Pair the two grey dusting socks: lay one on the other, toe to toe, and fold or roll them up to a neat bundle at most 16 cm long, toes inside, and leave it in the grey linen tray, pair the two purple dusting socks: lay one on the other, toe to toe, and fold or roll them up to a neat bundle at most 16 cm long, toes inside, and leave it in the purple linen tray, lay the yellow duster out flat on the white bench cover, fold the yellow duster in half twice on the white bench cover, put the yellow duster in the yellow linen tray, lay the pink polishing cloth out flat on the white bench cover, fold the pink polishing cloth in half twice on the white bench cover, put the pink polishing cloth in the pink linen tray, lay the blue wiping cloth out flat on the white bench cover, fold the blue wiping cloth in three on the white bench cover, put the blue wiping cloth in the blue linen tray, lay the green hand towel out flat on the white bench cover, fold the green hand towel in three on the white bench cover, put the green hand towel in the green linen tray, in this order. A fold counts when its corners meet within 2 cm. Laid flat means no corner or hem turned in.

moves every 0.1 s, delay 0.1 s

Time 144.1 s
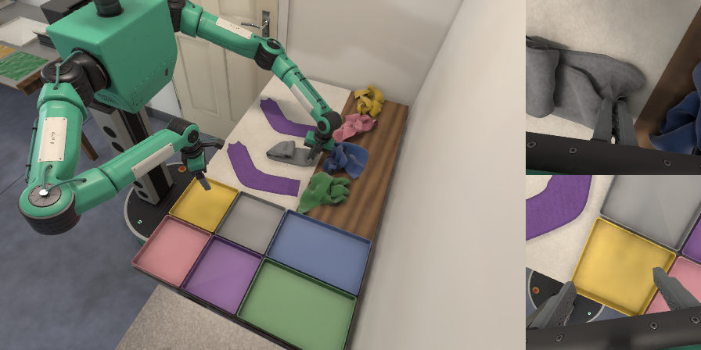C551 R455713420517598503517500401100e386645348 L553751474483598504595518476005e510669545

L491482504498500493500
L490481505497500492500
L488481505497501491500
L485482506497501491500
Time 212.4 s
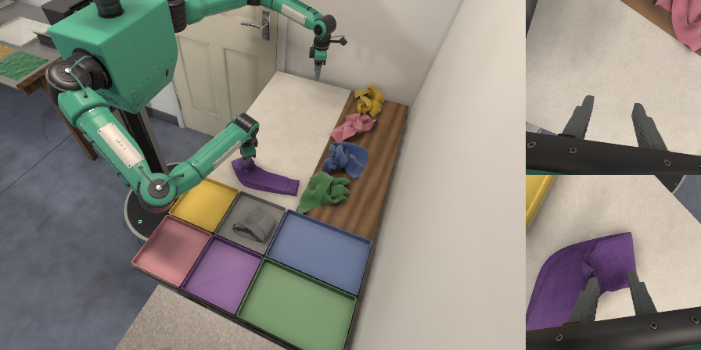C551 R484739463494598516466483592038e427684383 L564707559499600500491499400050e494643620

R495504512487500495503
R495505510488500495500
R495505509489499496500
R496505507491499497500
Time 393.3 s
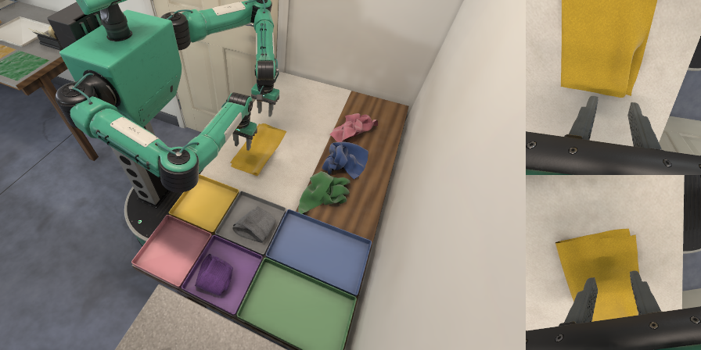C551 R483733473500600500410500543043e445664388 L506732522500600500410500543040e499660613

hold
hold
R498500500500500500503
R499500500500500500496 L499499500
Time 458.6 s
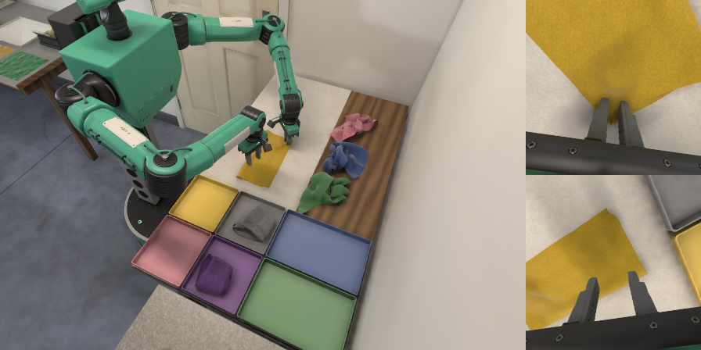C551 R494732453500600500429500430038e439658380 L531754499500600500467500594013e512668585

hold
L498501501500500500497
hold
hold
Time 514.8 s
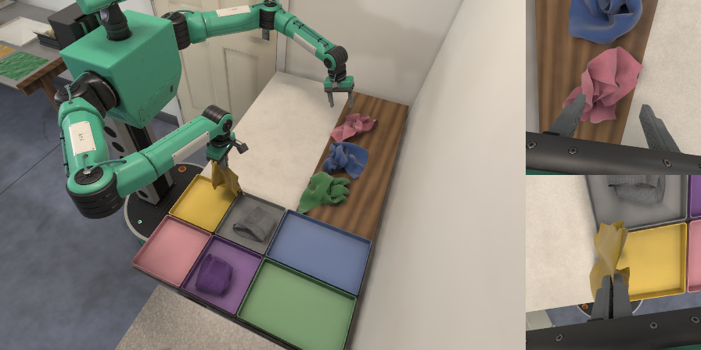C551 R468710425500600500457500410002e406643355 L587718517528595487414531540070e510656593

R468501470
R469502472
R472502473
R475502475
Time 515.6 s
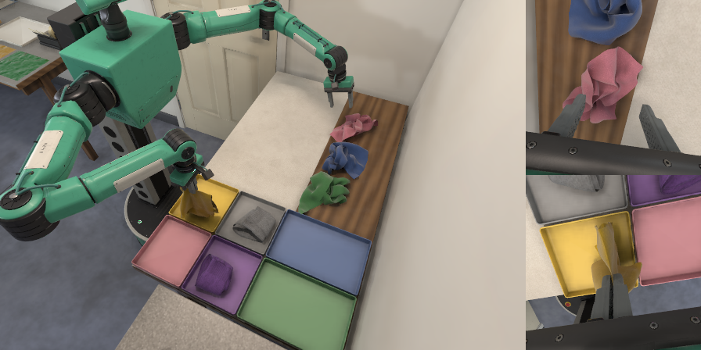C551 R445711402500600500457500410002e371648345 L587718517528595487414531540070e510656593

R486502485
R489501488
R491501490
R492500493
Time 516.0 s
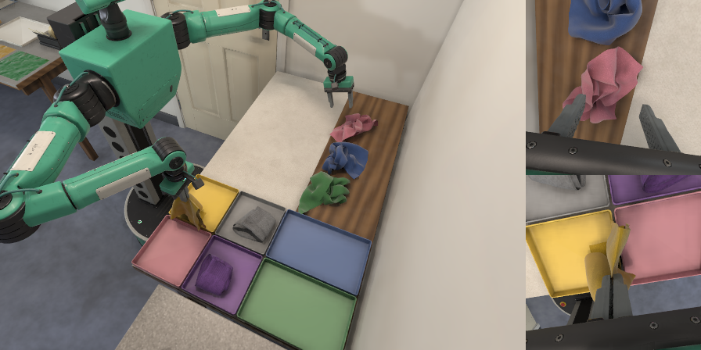C551 R439712395500600500457500410002e361649345 L587718517528595487414531540070e510656593

R495499496
hold
hold
hold
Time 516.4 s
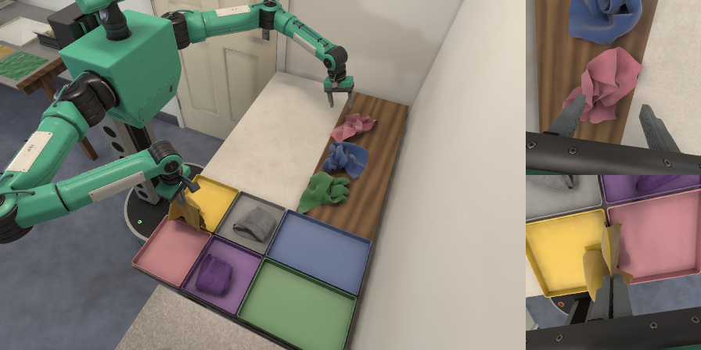C551 R437712393500600500457500410002e358650345 L587718517528595487414531540070e510656593

hold
hold
R499500501
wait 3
R499499501
hold
hold
R498498497499500500500
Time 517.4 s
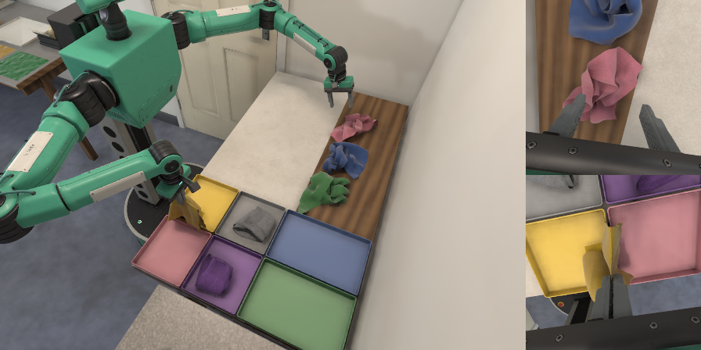C551 R438712393500600500457500410002e358650345 L587718517528595487414531540070e510656593

R495498492497500501500
R491498485495500503500
R488498481494500503500
R487499478493500503500
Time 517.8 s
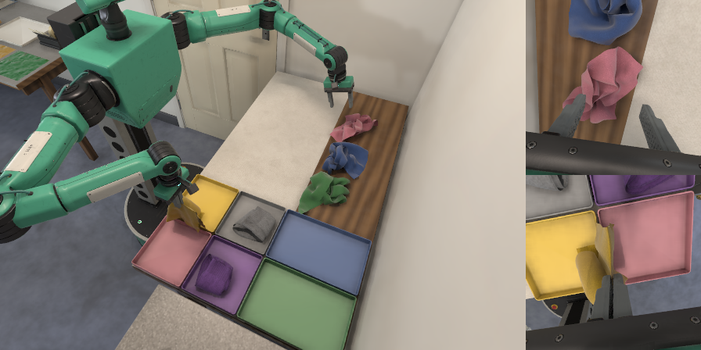C551 R435712389497600495458494410002e357650345 L587718517528595487414531540070e510656593

R487500476492500504500
R488503477491500504500
R490506479492500504500
R493510486493500503500e503499500
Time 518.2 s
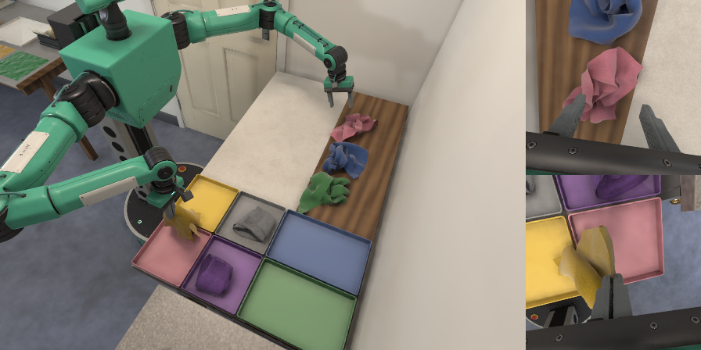C551 R430713378491598483458481411002e352651345 L587718517528595487414531540070e510656593

R496512492494500503500
R500510501494500502500
R502506508495500502500
R504503513494500503500
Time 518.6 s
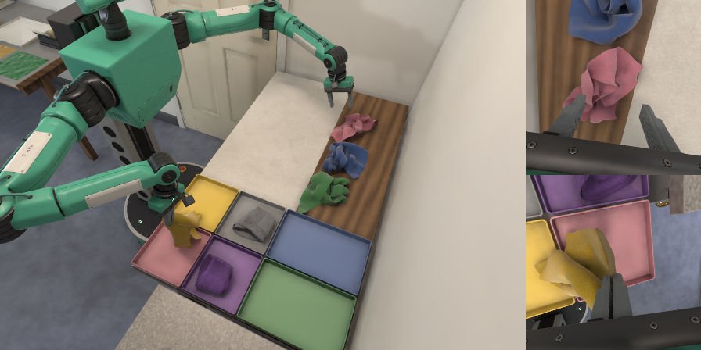C551 R430718376488596476459473413002e355651345 L587718516528595487414531540070e510656593

R505503516493500503500
R507505519492500503500
R508506520492500504500
R509508521493500504500
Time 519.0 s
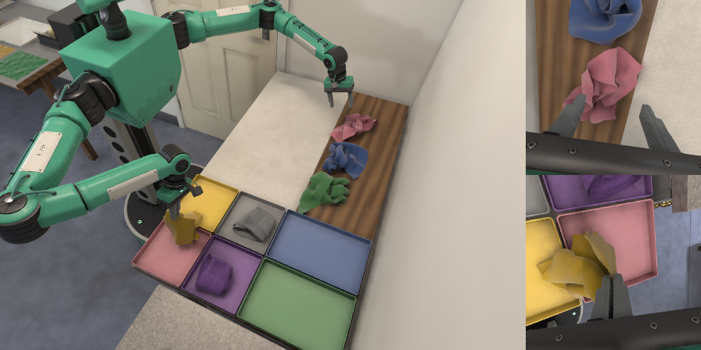C551 R433720384483592465461461417002e372650345 L587718517528595487414531540070e510656593

R510510522495500503500e545500507
R510512523496500502500
R510514523496500501500
R510516524497500501500
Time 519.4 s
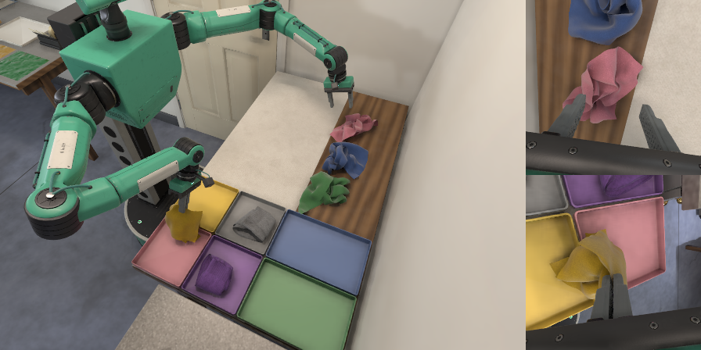C551 R437725393480589458462454420002e390651348 L587718517528595487414531540070e510656593

R510516524497500501500
R510516523497500501500
R510516523
R510516522
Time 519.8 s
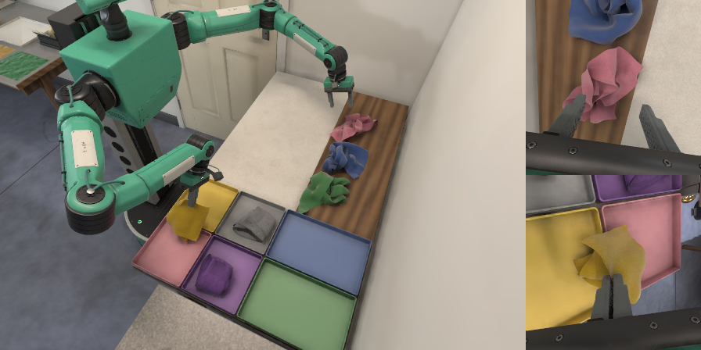C551 R441731402478587455463450422002e402655352 L588718517528595487414531540070e510656593

R510515520
R508514518
R506512516
R505510514
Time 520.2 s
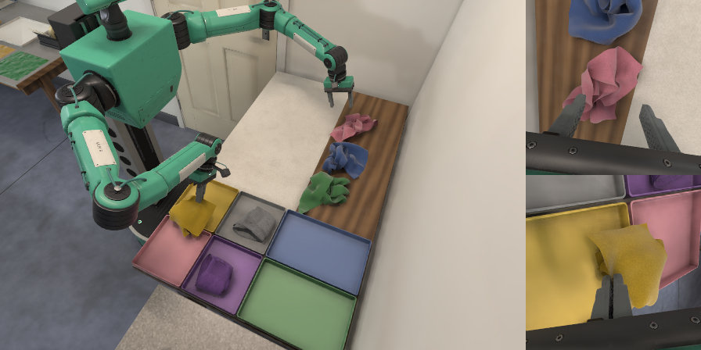C551 R446738410478587455463450422002e413660358 L587718517528595487414531540070e510656593

R505509512
R504506508
R501502504
hold
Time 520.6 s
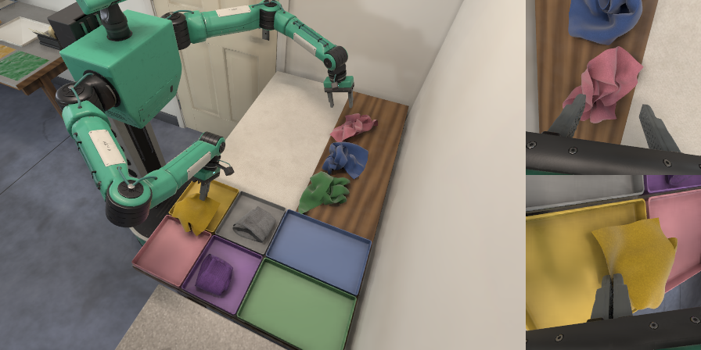C551 R448741415478587455463450422002e418663362 L588718517528595487414531540070e510656593

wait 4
R499500499
hold
hold
hold
R500500503
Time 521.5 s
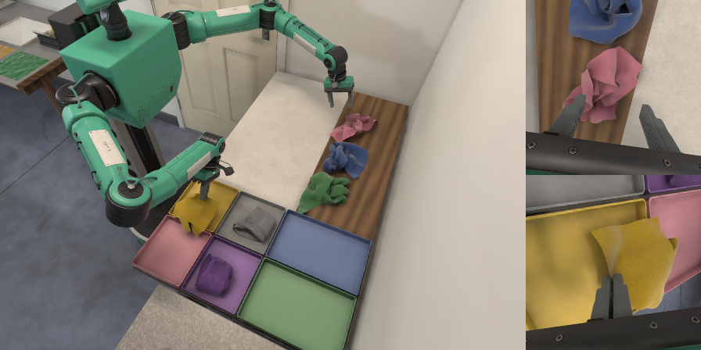C551 R448741414478587455463450422002e418663362 L587718517528595487414531540070e510656593

R502502506
R504504510
R505505512e514501510
R506506515e519496514
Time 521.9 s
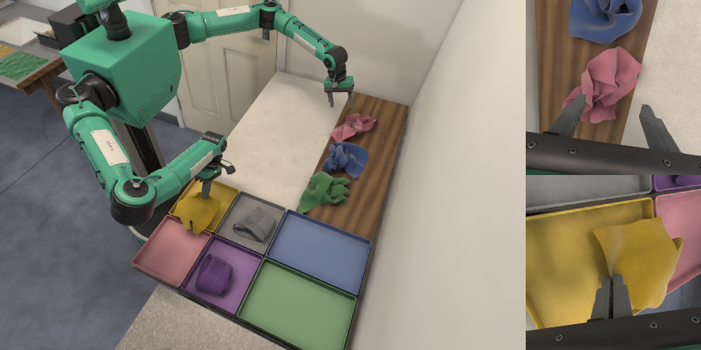C551 R450743418478587455463450422002e422664364 L587718517528595487414531540070e510656593

R506506515e521492516
R506507515e519496515 Le502498496
R506508515
R506508513
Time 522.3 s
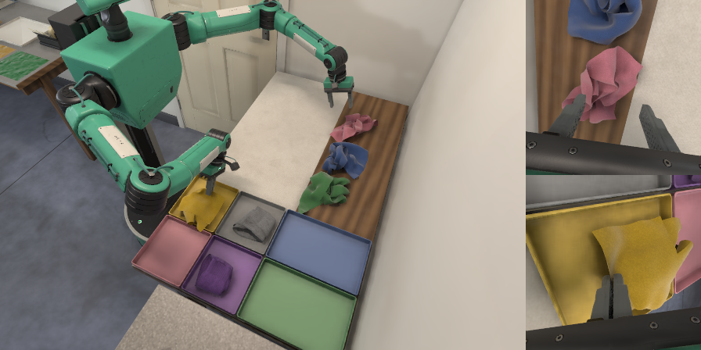C551 R452746424478587455463450422002e428662369 L588718517528595487414531540070e510656593

R504509512
R503507509
R502505507
hold
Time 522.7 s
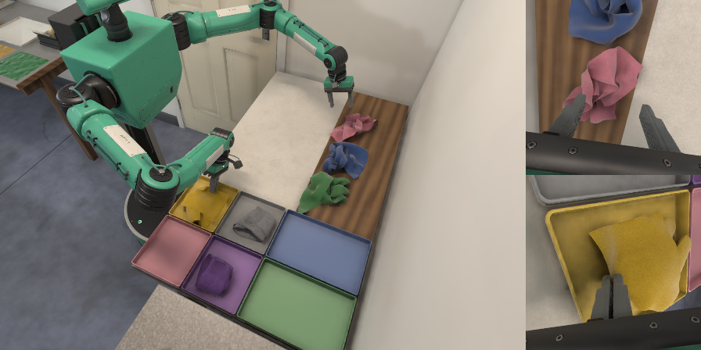C551 R454749428478587455463450422002e433665374 L588718517528595487414531540070e510655593

hold
hold
R499499501500500500507
R500498502500500500515
R500497502
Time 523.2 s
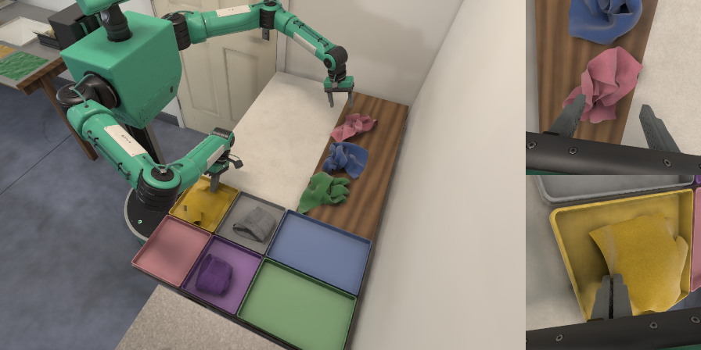C551 R455749429478587455463450422012e434666375 L587718517528595487414531540070e510655593

R500496502500500500508
R500497502
R500497502500500500509
R500497502
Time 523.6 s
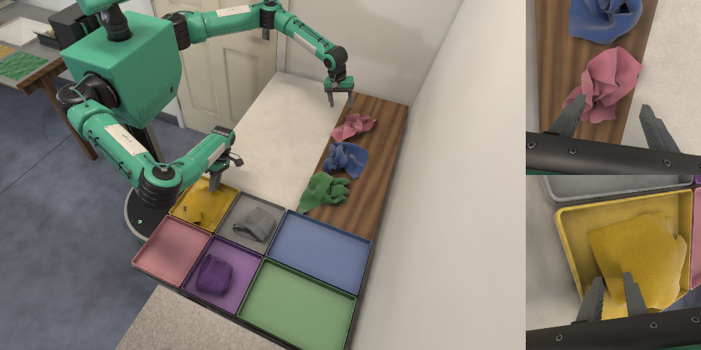C551 R455748430478587455463450422025e434666375 L588718517528595487414531540070e510655593

R500496503500500500504
R500493503
R500490504501500499503
R501486504503500498500
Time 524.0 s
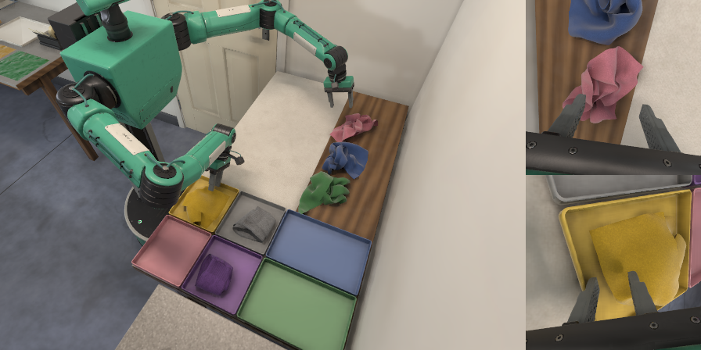C551 R456747431478587455463450422038e435665376 L588718517528595487414531540070e510655593

R501483503506500497504
R500481501509500496500
R499479499511500495504
R497479496513500494500
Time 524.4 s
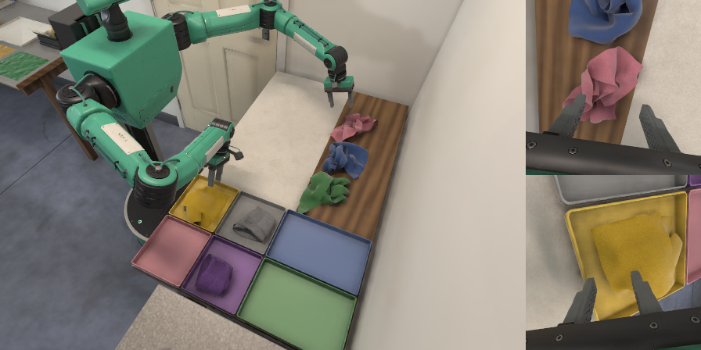C551 R456740433482591462461458418045e432661372 L588718517528595487414531540070e510655593

R496480494514500493503
R496482491514500493500
R496483490513500494504
R496485489512500495500
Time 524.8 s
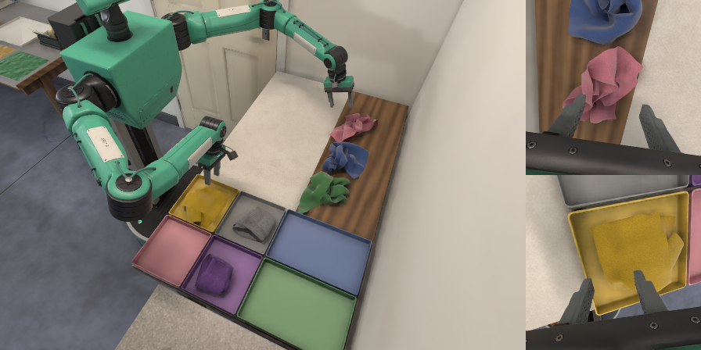C551 R455731430492598483458481411056e414658359 L587718517528595487414531540070e510655593

R496487490511500495504
R495490491510500495500
R496492492508500496500
R498495495
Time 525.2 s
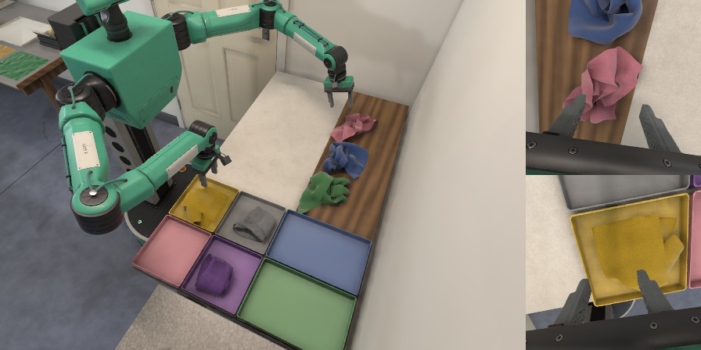C551 R454727427498600496458496410060e403657353 L587718517528595487414531540070e510655593

hold
hold
hold
R497499497500503500503 L495498496501502500503
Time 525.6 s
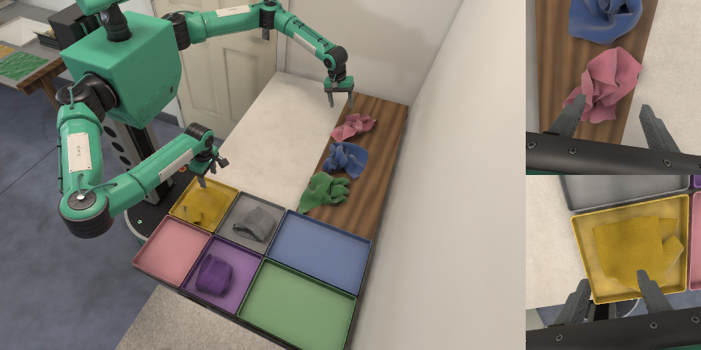C551 R454726425500600500458500409060e399657351 L588718517528595487414531540070e510655593

R495499493500505500497 L491497492501504500497
R494499490500507500500 L487497489501505500500
R493499489500508500493 L485497488501506501500
R493499488500510500500e486497495 L483497486501507501500
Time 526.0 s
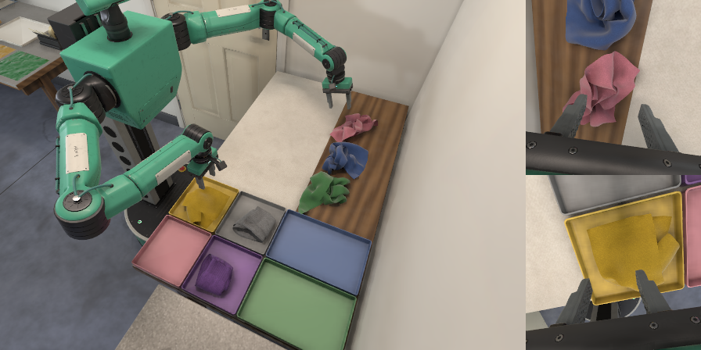C551 R453725423499600500452500412057e396657350 L585717514527595487416530545067e510655593

R493499486500511500500 L480497484502508500497
R492499483500512500500 L478497482502508500507
R491499482500513500497 L477497479502509501500
R492499481500515500507 L476497478502510501500
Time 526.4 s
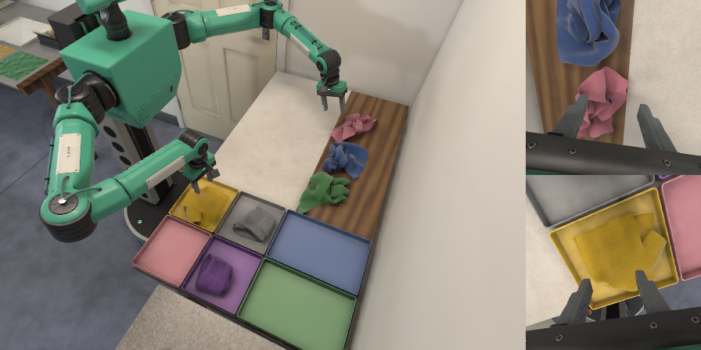C551 R450725416499600500437500422053e387657347 L576716506524596486422528556064e511654591

R491499479500516500500 L474498478502511501500
R490500478500516500500 L472499477502511501500
R489500477500517500497 L471499474502512501496e505497484
R489500476500518500507 L470499472503513501500e505496482
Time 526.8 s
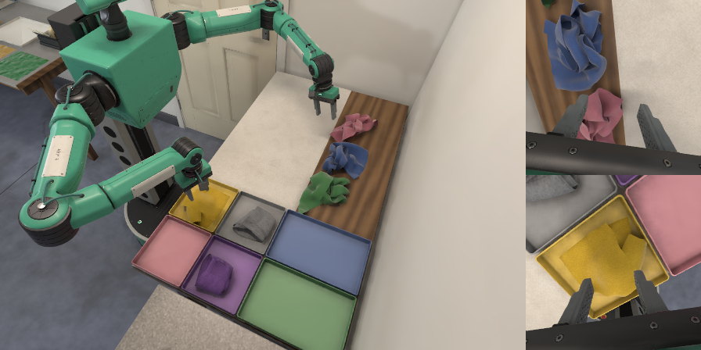C551 R447725408499600501423500436053e379657346 L567716498521597486430525566064e511654588

R489500475500519499500 L468498470503513501500e505496480
R488500476499519500500e475500498 L465500470503513501500
R488498476499519500497 L463498469503514501500
R489498476500519500500 L461499469503515502500
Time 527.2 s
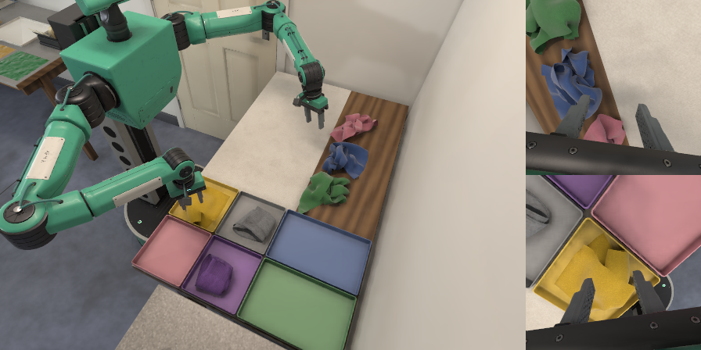C551 R442725397500600501407500462050e364657344 L552716484517598486445521581060e514651578

R489499476500518500506 L461500469503515502497
R489499476500518500500 L460499467503516502507
R489499476500518500500 L460498467503516501500
R490498477500518500500 L459499467503516501500e503498466
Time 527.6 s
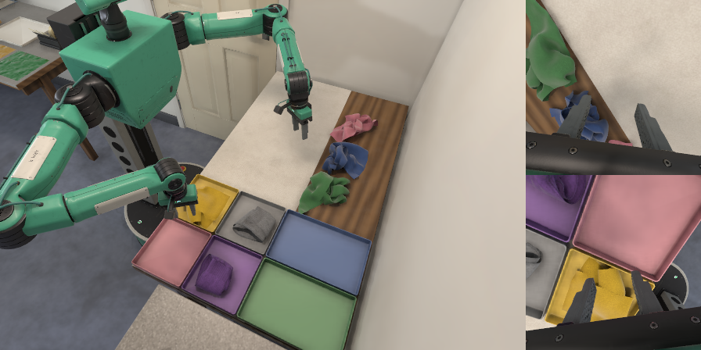C551 R438725387500600501401500485046e356657345 L538716472512598488462516591057e515652570

R490498478499517500497 L460500467503516501497e501497464
R490499480499516500507e484501502 L460501467503516501507e500498462
R490500481500516500500 L460502467503516502500e499503461
R492498482500515500500 L461500467503516502500e497501458
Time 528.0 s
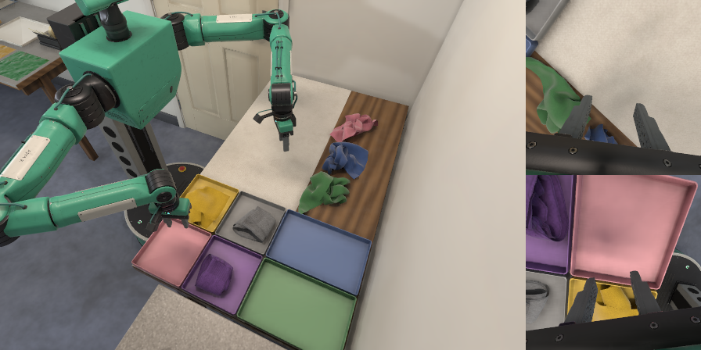C551 R433725377500600501401500513043e345656346 L519716456508599490487511599054e516651552

R491500484500513500497 L460504468503516502497e495503457
R493499485499511500500 L460504468503516501507e493504457
R495497486499511500500 L459501466503516501500e491503456
R495499489500510500500 L460504468503515501500e489504456
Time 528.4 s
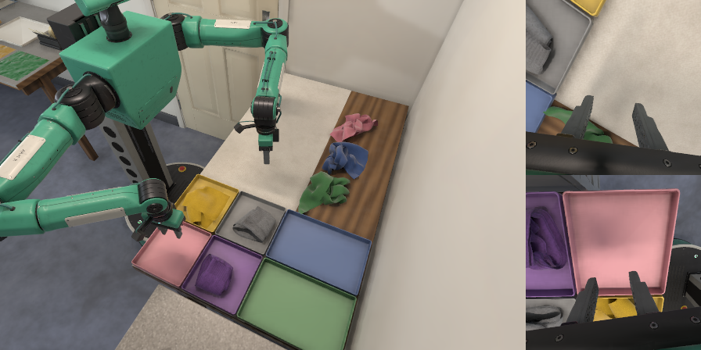C551 R430725369500600500405500531040e340657347 L503718441504600494510506599051e513652534

R494499492500508500500 L462505470503515501500e487505457
R495499494500506500500 L464507471503515501500e486507461
R497498496499504500503 L466507472502514501496e484507460
L467508473502512501500e483508462
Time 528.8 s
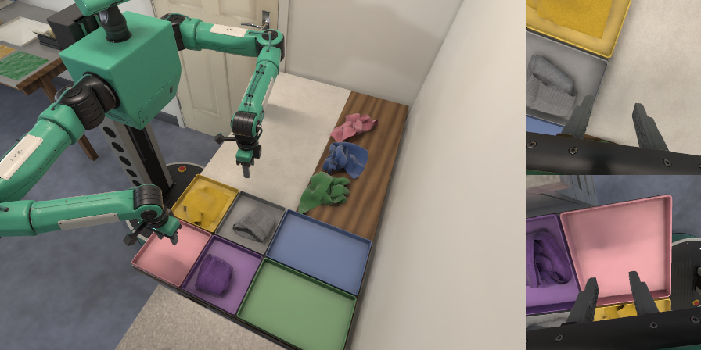C551 R428725365500600501409500542041e337657348 L487720428501600498531501595051e507653517

R499499501500501500495 L467511474502510501496e482509464
L469512475501506501500
L471514476500503500500
L473513479
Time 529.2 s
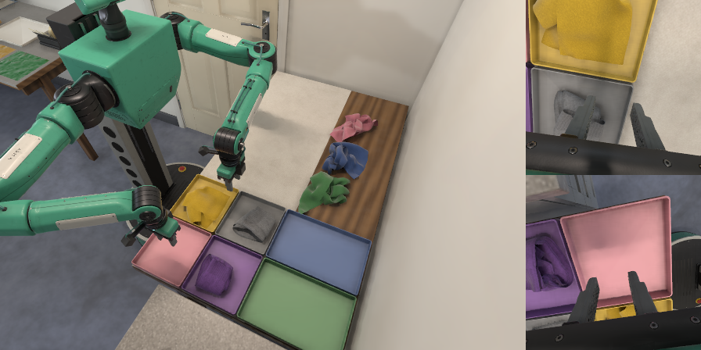C551 R428725365500600501410500543038e337656348 L475725418500600501542499591046e502656506

L474513481
L477514483
L480515484499500500496
L483516486e484509481
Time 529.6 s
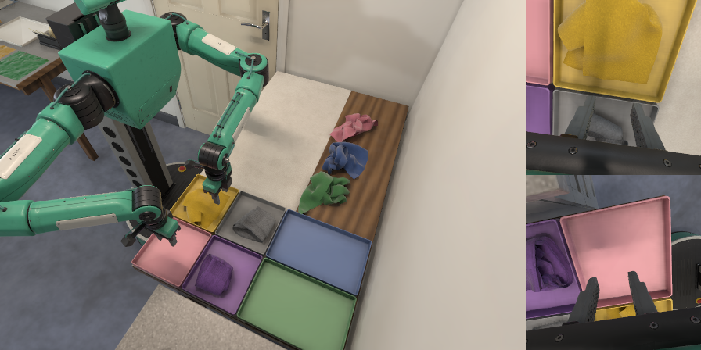C551 R428725365500600501410500543038e337656348 L465731409500600501543499590046e495661496

L485517488
L488516491
L491516494
L494515496
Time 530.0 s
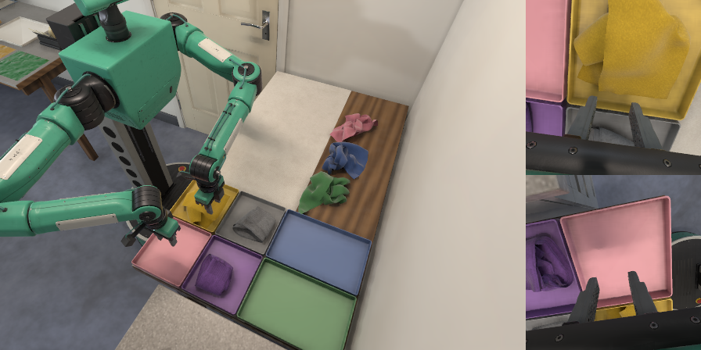C551 R428725365500600501410500543038e337657348 L459738403500600501543499590042e489665489

L496512498500500500503
L497506499
L499502501500500500495
hold
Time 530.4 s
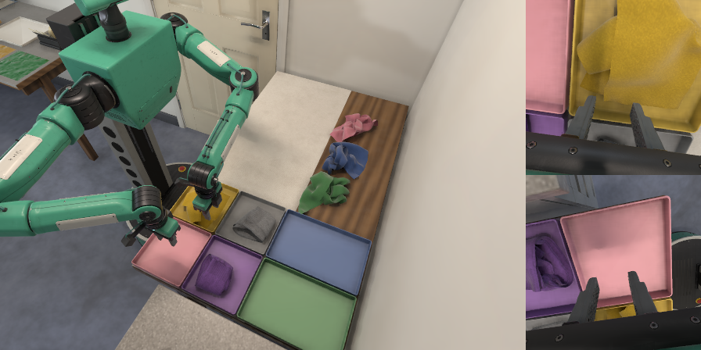C551 R428725365500600501410500543038e337657348 L457744401500600501543499590045e486669487

L500499502
hold
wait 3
R500498502 L501499503
R500498503
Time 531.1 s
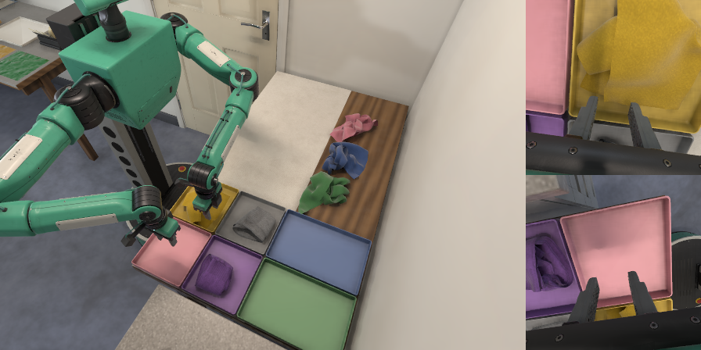C551 R428725365500600501410500543038e337657348 L457744402500600501543499590040e487669488

hold
hold
hold
L498505502500500500503
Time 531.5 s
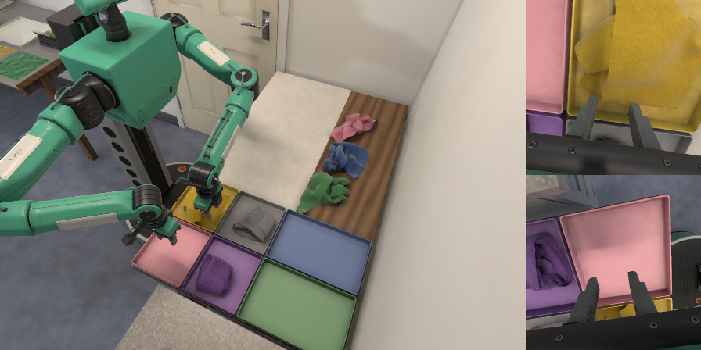C551 R428725366500600501410500543038e338657348 L457744402500600501543499590040e487669488

L496511502
L495516502500500499495
L496517501501500499500
L497516501
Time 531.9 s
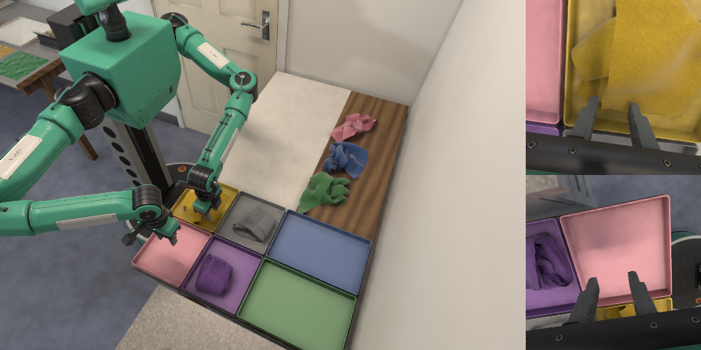C551 R428725366500600501410500543038e338657348 L456749402501600501543499590038e486671487

L498514502e495506497
L499508502
L500502502
hold
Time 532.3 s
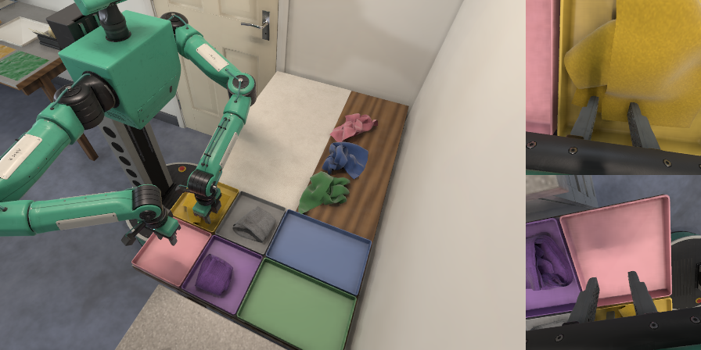C551 R428725366500600501410500543038e338657348 L455753402501600502543498590038e484673486

hold
L499501500500500500492
L499501499500500500490
L498501498500500499490
L498501498500500499490
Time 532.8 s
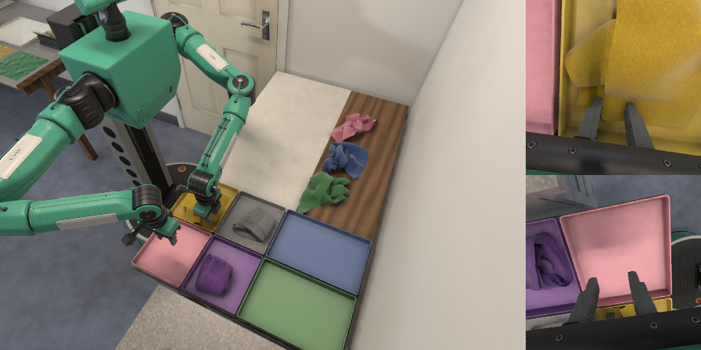C551 R428725366500600501410500543038e338657348 L455753402500600502543498590029e484674486

L497502497
L498502498501500500494
L498502498
L498502498501500500495
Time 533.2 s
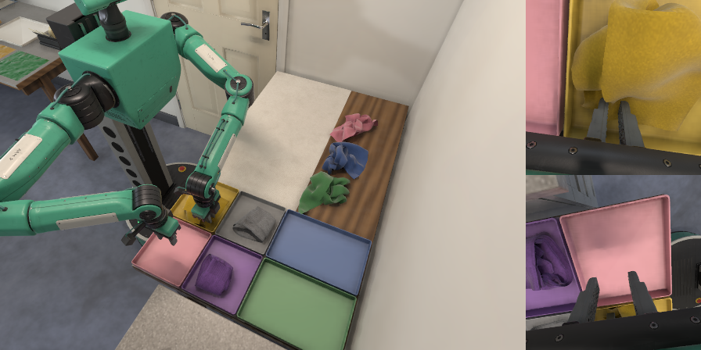C551 R428725366500600501410500543038e338657348 L455753401501600503543497590014e482674485

L498502498
L498502498501500499495
L498502499500500499495
hold
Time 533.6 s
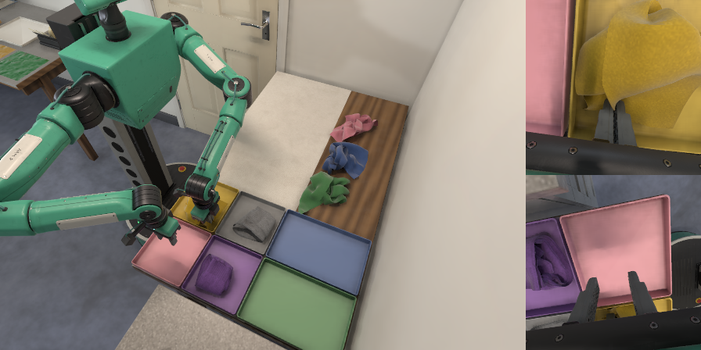C551 R428725366500600501410500543038e338657348 L454753399502600504543495590003e480674483

hold
hold
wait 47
L501499504
L503494508
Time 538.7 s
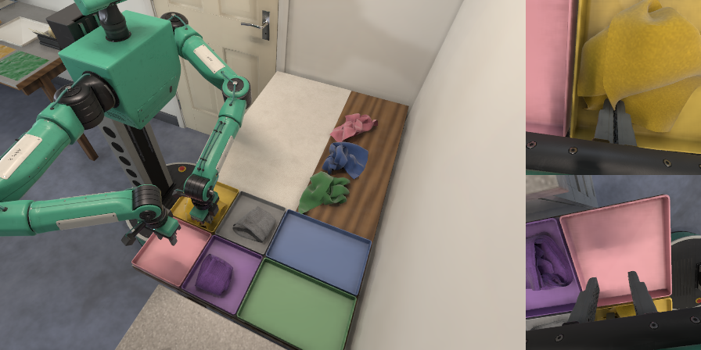C551 R428725366500600501410500543038e338657348 L454753399502600504543495590002e480674483

L504488511499500501500
L505482513498500501500
L506478516498500501500
L508477518498500501500
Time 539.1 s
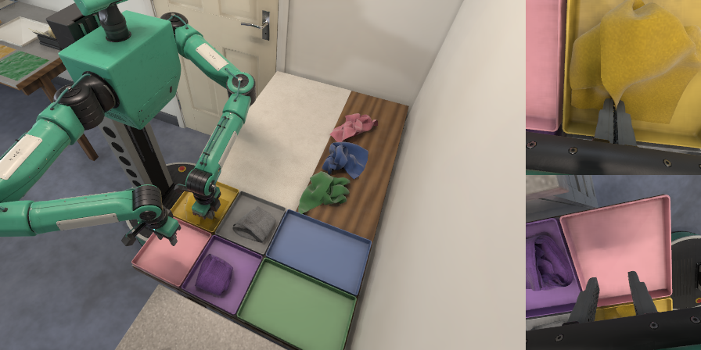C551 R428725366500600501410500543038e338657348 L456749403501600503543497590002e485671487

L511476521e520484519
L513475524499500501500e521483522
L514475527e521484524
R500499502 L515476528e519486524
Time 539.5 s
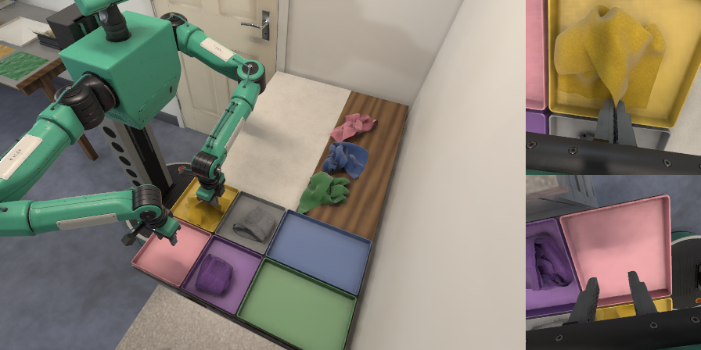C551 R428725366500600501410500543038e338657348 L461738412500600500543500590002e496663498

R502499505 L516479529e518487525
R505499509 L516482530
R509500514 L515489531
R512501518 L515493531
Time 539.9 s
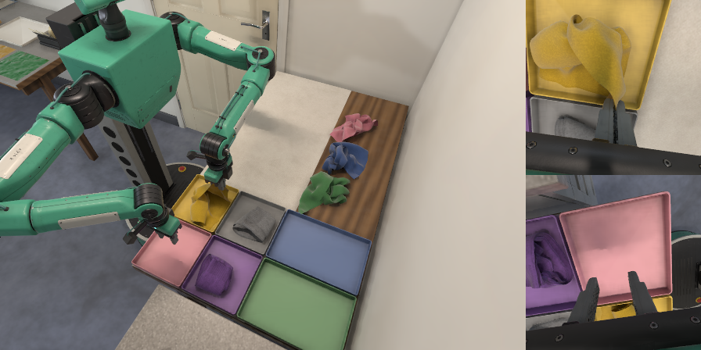C551 R429725367500600501410500543038e339656347 L467731422500600500543500590002e502659507

R514502523 L515498530
R515504525 L514500528
R516506526 L511502524
R517508526 L509502521e507499518
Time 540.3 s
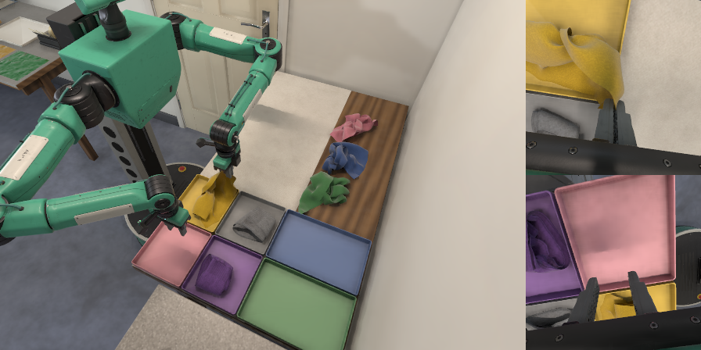C551 R436727377500600501410500543038e351657345 L474730436500600500543500590002e509658521

R518510525 L507503517e505498513
R518513525e533505498 L506502514
R516516523 L503501509
R515515519
